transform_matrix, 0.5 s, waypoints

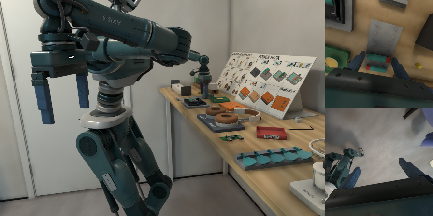R 164 -571 1075, 0 0 -100, 0 -100 0, 110. L 299 612 880, 0 0 -100, -43 90 0, 76. Base. Camera 499 -1011 1200, -28 93 -24, 96 27 -4
right matrix: 1.000 0.000 0.000 0.164 0.000 -1.000 0.000 -0.571 0.000 0.000 -1.000 1.075; gripper: 0.110
left matrix: -0.902 -0.431 0.003 0.299 -0.431 0.902 -0.002 0.612 -0.002 -0.003 -1.000 0.880; gripper: 0.076
base: 0.000 0.000 0.000

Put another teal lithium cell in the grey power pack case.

left matrix: -0.896 -0.443 0.004 0.299 -0.443 0.896 -0.003 0.612 -0.003 -0.005 -1.000 0.886; gripper: 0.054
